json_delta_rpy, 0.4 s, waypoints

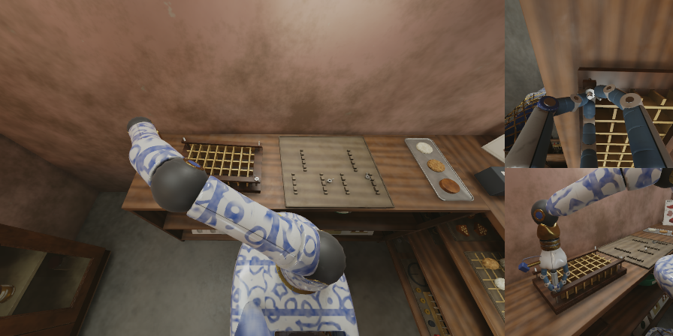R 392 481 94, 0 0 -100, 84 -54 0, 8, tips 0 -9 143, 21 6 148, -4 3 141. Base. Head 0 57. Camera 10 152 728, 54 0 -84, 0 -100 0

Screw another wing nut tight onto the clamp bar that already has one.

{"arm": {"position": {"x": 6.5, "y": -0.2, "z": -0.8}, "rotation": {"roll": -0.1, "pitch": -0.2, "yaw": 25.1}, "grip": 0.06, "thumb": {"thumb_x": 0.0, "thumb_y": -1.0, "thumb_z": 0.0}, "index": {"index_x": 0.8, "index_y": 0.7, "index_z": 0.0}, "middle": {"middle_x": -1.0, "middle_y": 0.5, "middle_z": 0.0}}, "base": {"forward": -0.1, "left": -0.1, "turn_left": 0.0}, "head": {"pan": 0.1, "tilt": 0.0}}
